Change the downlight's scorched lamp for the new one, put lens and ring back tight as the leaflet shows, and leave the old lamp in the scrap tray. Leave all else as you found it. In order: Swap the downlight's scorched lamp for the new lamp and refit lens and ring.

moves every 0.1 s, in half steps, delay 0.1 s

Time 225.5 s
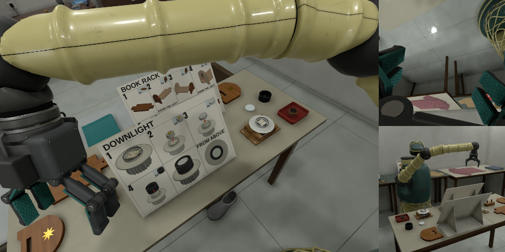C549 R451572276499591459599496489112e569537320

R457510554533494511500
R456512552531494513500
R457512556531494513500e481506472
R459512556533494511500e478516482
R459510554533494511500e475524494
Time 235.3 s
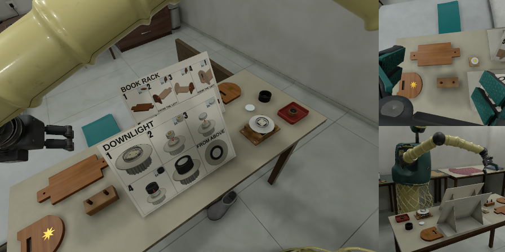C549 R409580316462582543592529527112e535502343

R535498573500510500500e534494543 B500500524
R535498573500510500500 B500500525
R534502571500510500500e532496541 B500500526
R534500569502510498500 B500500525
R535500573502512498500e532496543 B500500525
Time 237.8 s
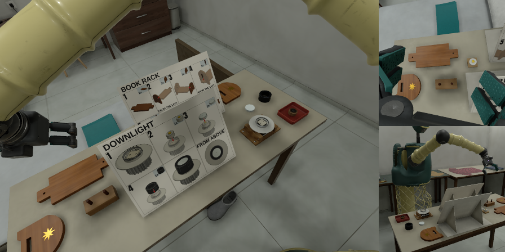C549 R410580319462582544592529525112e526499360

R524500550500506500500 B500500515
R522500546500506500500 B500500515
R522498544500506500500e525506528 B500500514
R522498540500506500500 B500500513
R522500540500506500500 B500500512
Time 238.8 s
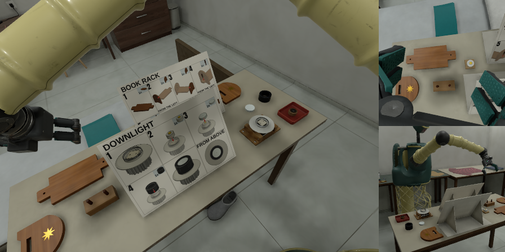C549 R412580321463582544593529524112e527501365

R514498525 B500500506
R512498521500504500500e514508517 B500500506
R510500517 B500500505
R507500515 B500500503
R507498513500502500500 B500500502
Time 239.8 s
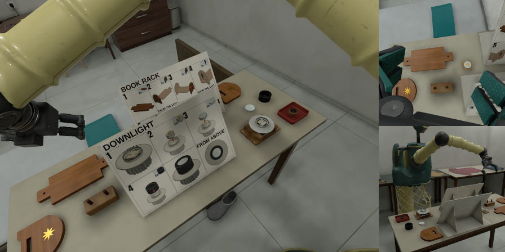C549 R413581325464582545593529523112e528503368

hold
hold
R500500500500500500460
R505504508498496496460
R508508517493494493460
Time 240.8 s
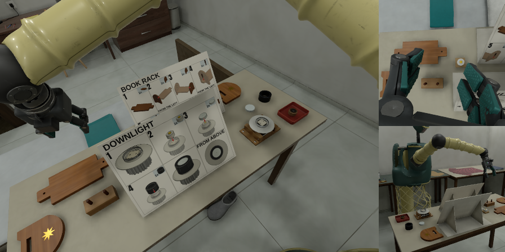C549 R417585335472590532594518530057e535510377

R513520537486486483500
R511518539486486483500
R511518539486486481500
R513520537486486481500
R513522537486486483500
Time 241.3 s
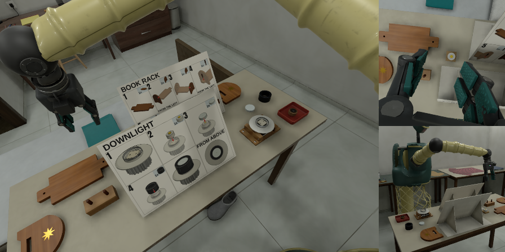C549 R420590346485597517591507541058e539516382

R513528535487486485500
R513536529487486485500e499532512
R510552519487486485500
R507564511487488487500
R504568504491492493500
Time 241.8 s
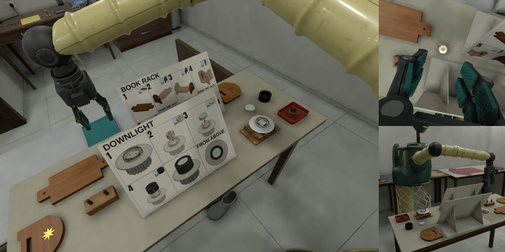C549 R423602353498600503585500553058e538524384

R502566500
R500568500e488526501
R498568500
R500558500
R502538498
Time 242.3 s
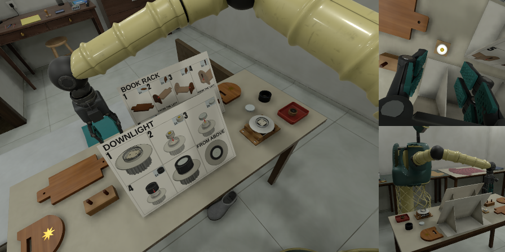C549 R423621354500600500584500555058e534530384

R504518496
hold
hold
hold
hold
hold
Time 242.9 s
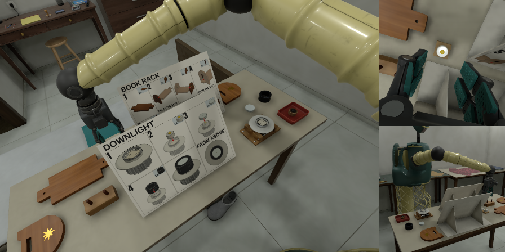C549 R423624354500600500584500555058e534531384

hold
R500496496
hold
R502498498
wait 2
R502508498
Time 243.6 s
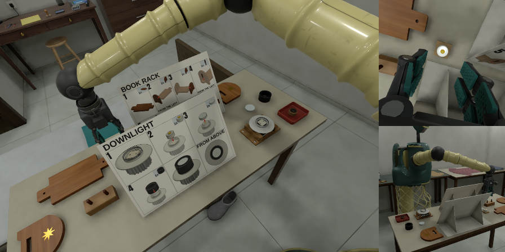C549 R423624354500600500584500555058e534530384

R502522500
R502536498
R502542498e492518499
R502546498
R502546498
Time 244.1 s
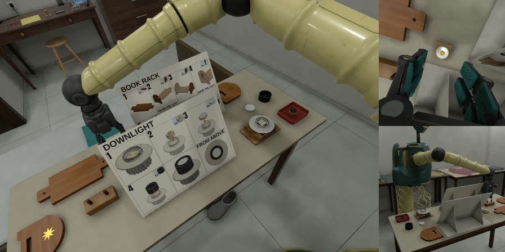C549 R424633354500600500584500555058e532534384

R502546498
R502548500
R502546500e490520499
R502544500
R502534500
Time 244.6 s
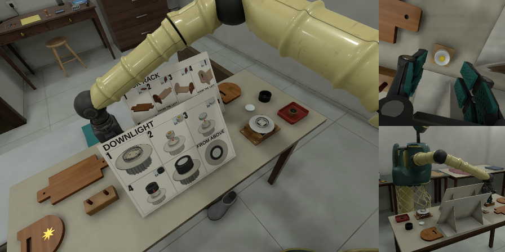C549 R424646354500600500584500555058e529538382

R502524498
R502512498
hold
hold
R500502498
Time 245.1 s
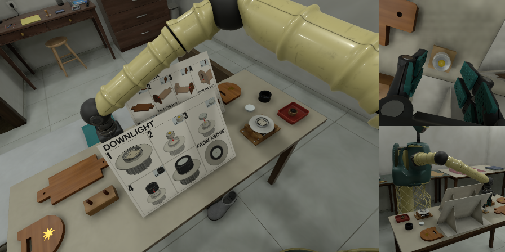C549 R424651354500600500584500555058e528539382

R500508498
R500514498
R500518498
R502520498
R502520498
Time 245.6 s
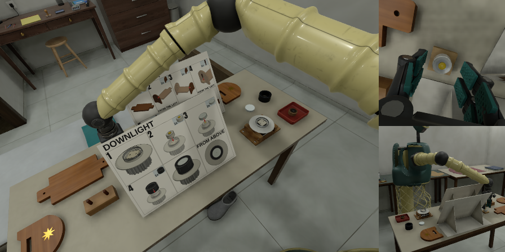C549 R424655354500600500584500555058e527540381

R502520500
R502520500e496514498
R500516498
R500512498
hold
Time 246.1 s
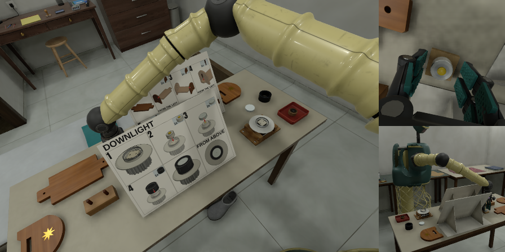C549 R424660354500600500584500555058e525543381

hold
hold
R500500500500500500469
hold
hold
R502498498
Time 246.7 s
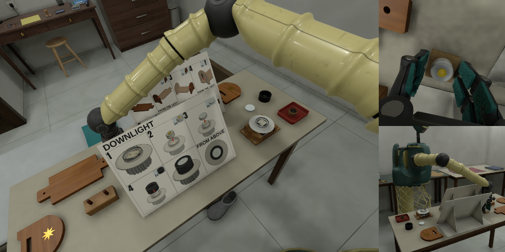C549 R424660354500600500584500555032e525543380

hold
hold
R500498500500500500492
hold
hold
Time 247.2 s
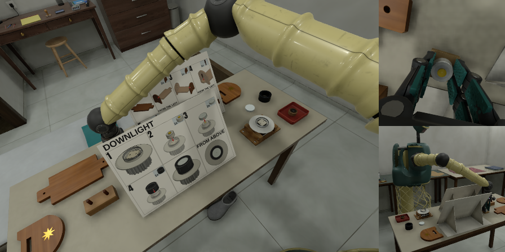C549 R424660354500600500584500555032e525543381

hold
R502494498
R502490498
R500490500
R500490500
R500490498
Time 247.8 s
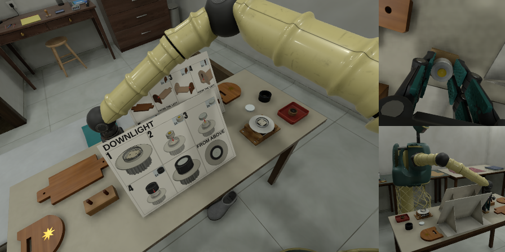C549 R424659354500600500584500555032e526542381

R500488498
R500488498
R502488498
R502486500
R500480500
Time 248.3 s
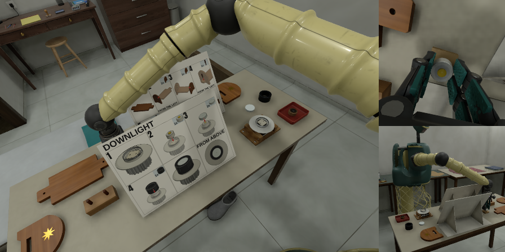C549 R424656354500600500584500555032e527541381

R500470498
R500460498e511490507
R502456498
R504458498
R502468498
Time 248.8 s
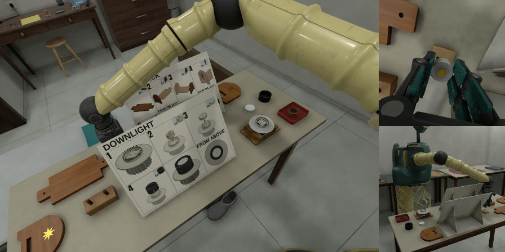C549 R424647354500600500584500555032e530538383

R500476498
R500488500
hold
hold
R500498498
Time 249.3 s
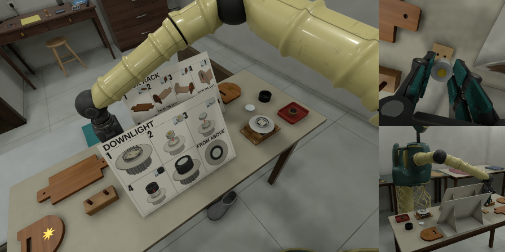C549 R424643354500600500584500555032e530537383

R500494498
R500480498
R500460498
R498436500e514486505
R498420500
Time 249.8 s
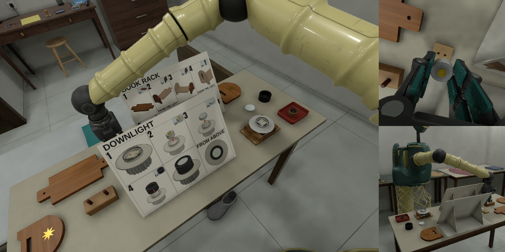C549 R424635354499600500584501555032e532534384

R500414500500498498500
R500412498
R502412498500498500500e517478507
R504412498502498500500
R506414499502498500500
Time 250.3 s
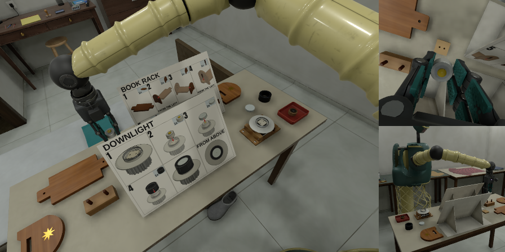C549 R424612354499600500583500556032e538527385

R504414496500496498500
R505416493500494498500e512480501
R511422489500492500500
R524430480500488500500
R536438471500484500500
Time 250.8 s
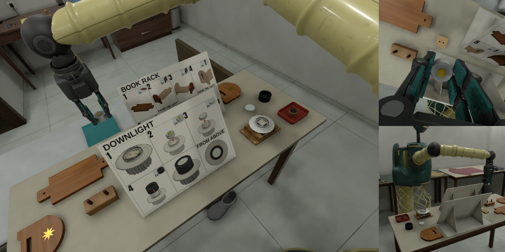C549 R427590352499600500579501562032e542521386

R549454462500480498500
R558472457500480498500
R562488452500480498500e534514519
R566496448500478498500
R568500446500478498500
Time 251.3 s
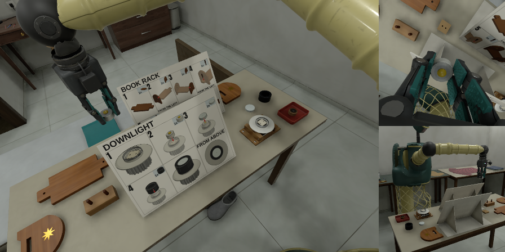C549 R443583340499600501566500576032e552522391

R569498444500478498500
R570502446500478498500
R570502448498478498500
R570502450498480498500
R568500450498480498500e523520514
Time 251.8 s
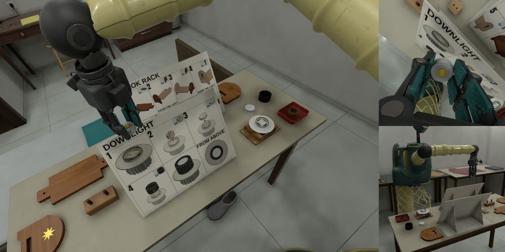C549 R461583326499600501549500587032e560526396

R570500448500478498500
R568502450500478498500
R557500459500482500500
R539500468498488498500
R521500482498494498500
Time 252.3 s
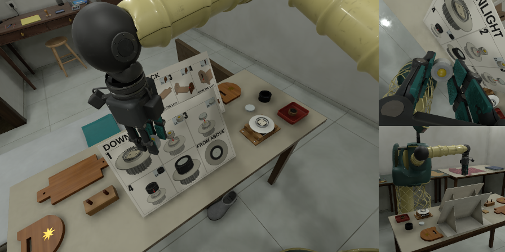C549 R477583315499600500533500594032e565529398

hold
hold
hold
hold
B500500494
B500500483
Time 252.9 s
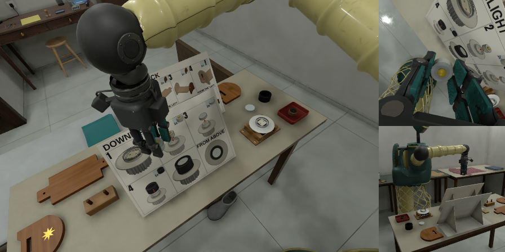C549 R478583315500600500533500595032e566529398

B500500470
R504498502 B500500458
R504498502 B500500448
B500500439
R502498500 B500500432
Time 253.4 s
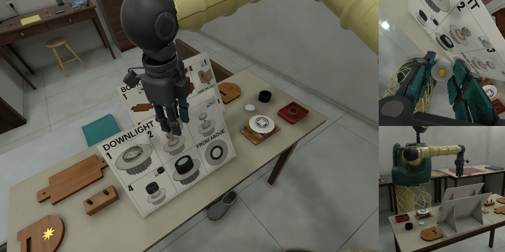C549 R494583336500600500546500589032e597529406

B500500428
B500500425
B500500424
B500500425
B500500429
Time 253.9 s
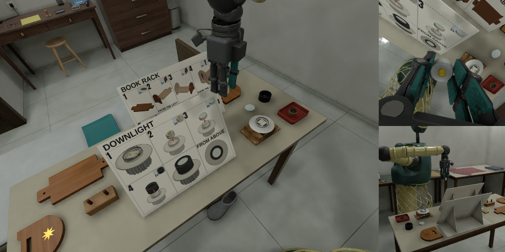C549 R530583367500600500569500572032e649530406

B500500435
B500500443
B500500453
B500500464
R496500498 B500500475
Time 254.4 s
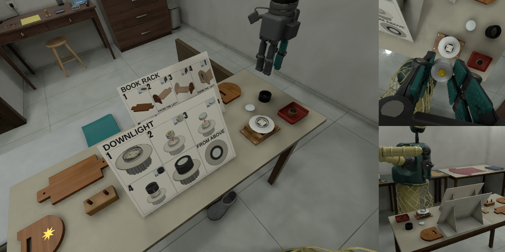C549 R563583384500600500583500556032e685530397

B500500488
R496500496
hold
R498498498
hold
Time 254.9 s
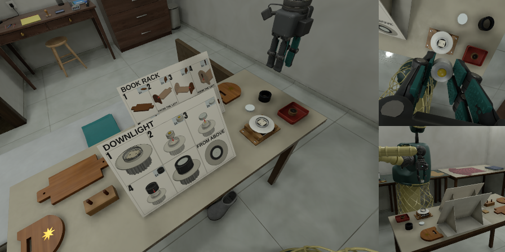C549 R568583386500600500585500553032e688529396

hold
hold
R500500498
R500506498e500508500
R500518498e500518500
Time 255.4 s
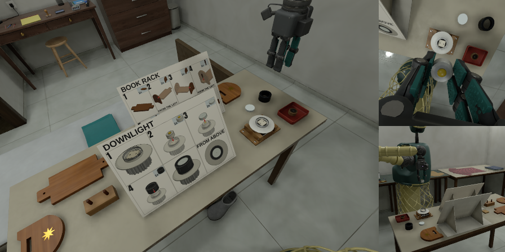C549 R568584385500600500585500553032e688530396

R500530500e500530500
R498538500e500536500
R500546498e500542500
R500548498e500544500
R500548498e500544500
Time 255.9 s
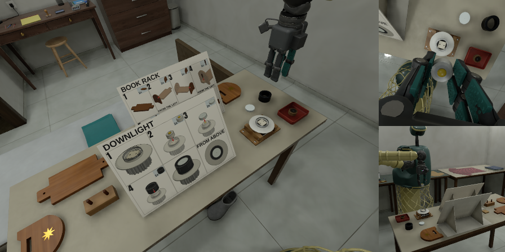C549 R568595386500600500585500553032e688540396

R500544498e500544500
R500540500e500544500
R500540500e500542500
R500538498e500540500
R500538498e500540500
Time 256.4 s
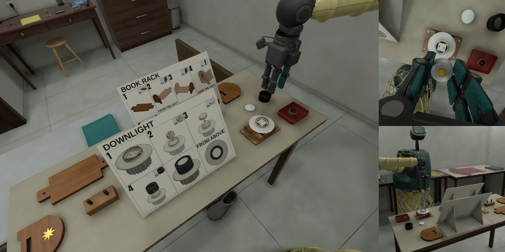C549 R568607386500600500585500553032e688551396

R500536498e500540500
R498538498e500540500
R498542498e500542500
R500544500e500544500
R500540500e500542500
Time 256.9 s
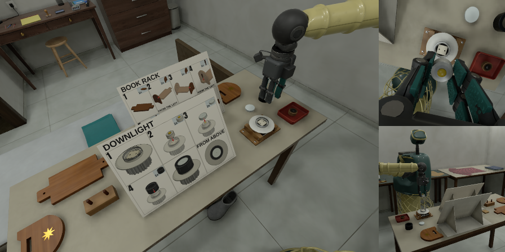C549 R568619386500600500585500553032e688563396

R500540498e500542500
R500540498e500542500
R500538498e500540500
R500532498e500538500
R500524498e500534500
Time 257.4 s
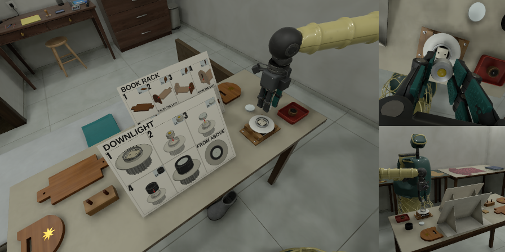C549 R568629385500600500585500553032e688574396

R498512500e500520500
hold
R500500498
hold
hold
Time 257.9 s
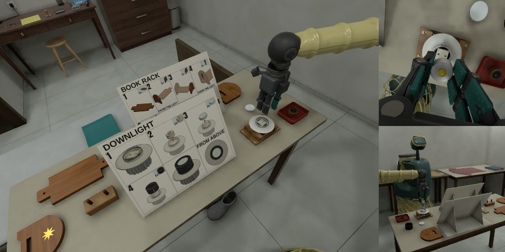C549 R568631385500600500585500553032e688577396

hold
R498506498
R498514498
R500526500
R500534500
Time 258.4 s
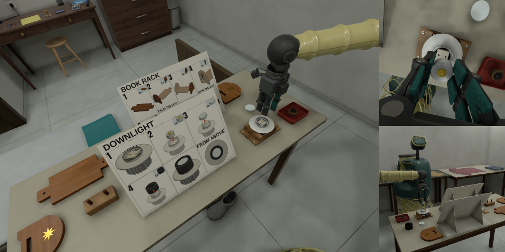C549 R568634386500600500585500553032e688577396

R500536500
R500534498
R500534498
R500534498
R498528498
